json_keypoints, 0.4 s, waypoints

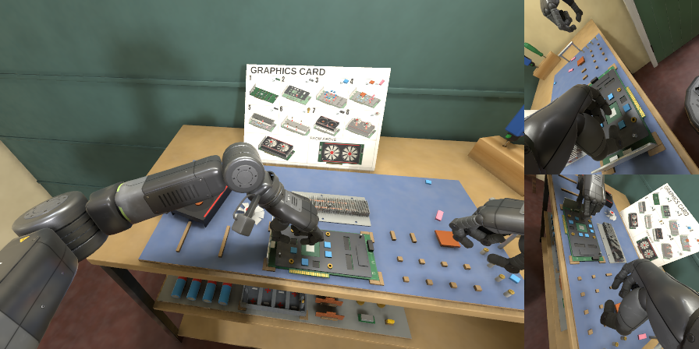R 408 -315 127, 0 0 -100, 66 75 0, 11, tips 18 29 106, 18 65 108, 6 43 74, -10 41 66, -21 39 60. L 437 -9 50, 0 0 -100, -1 100 0, 10, tips 17 -29 107, 18 -65 108, 7 -43 74, -10 -40 66, -22 -39 60. Base. Camera 147 11 515, 73 12 -68, 14 -99 -2
{"right": {"points": [408.4, -315.8, 247.4, 398.3, -326.8, 127.4, 418.6, -304.0, 127.5], "thumb": [17.5, 28.8, 106.5], "index": [17.8, 65.3, 107.5], "middle": [6.4, 43.3, 74.2], "ring": [-9.6, 40.6, 65.8], "little": [-20.9, 39.4, 59.5]}, "left": {"points": [436.9, -9.2, 170.3, 437.1, 6.0, 50.3, 437.4, -23.5, 50.2], "thumb": [17.4, -29.2, 106.6], "index": [17.5, -64.6, 107.7], "middle": [6.6, -43.0, 73.8], "ring": [-10.2, -40.4, 65.8], "little": [-21.7, -38.7, 59.8]}, "base": [0.0, 0.0, 0.000]}

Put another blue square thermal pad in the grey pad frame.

{"right": {"points": [426.7, -407.0, 235.6, 415.6, -417.0, 115.6, 438.3, -397.1, 115.6], "thumb": [17.4, 28.7, 106.5], "index": [17.8, 65.4, 107.5], "middle": [6.3, 43.7, 73.5], "little": [-20.6, 39.4, 59.7]}, "left": {"points": [432.3, 31.8, 234.6, 430.6, 46.8, 114.7, 434.9, 17.3, 114.6], "thumb": [17.4, -28.9, 106.7], "index": [17.3, -64.5, 107.6], "middle": [6.6, -43.1, 74.0], "ring": [-10.2, -40.4, 65.1], "little": [-20.5, -38.7, 59.2]}}
